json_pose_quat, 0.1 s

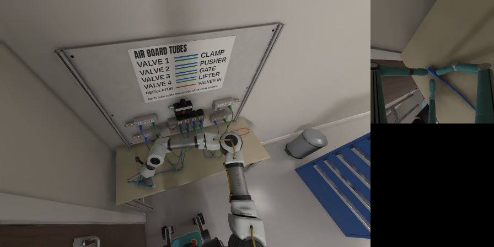R 479 188 -1, -12 53 -84, 19 -82 -55, 22, tips 0 -18 167, 15 9 167, -15 9 167. Base. Head -16 53. Camera 220 -25 864, 57 -17 -80, -28 -96 0
{"arm": {"position": [0.479, 0.188, -0.001], "rotation": [0.284, -0.952, -0.107, 0.032], "gripper": 0.022, "thumb": [0.000, -0.018, 0.167], "index": [0.015, 0.009, 0.167], "middle": [-0.015, 0.009, 0.167]}, "base": [0.000, 0.000, 0.000], "head": [-0.287, 0.930]}

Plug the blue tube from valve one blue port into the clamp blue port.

{"arm": {"position": [0.479, 0.194, -0.011], "gripper": 0.023, "index": [0.016, 0.009, 0.167]}, "head": [-0.288, 0.931]}
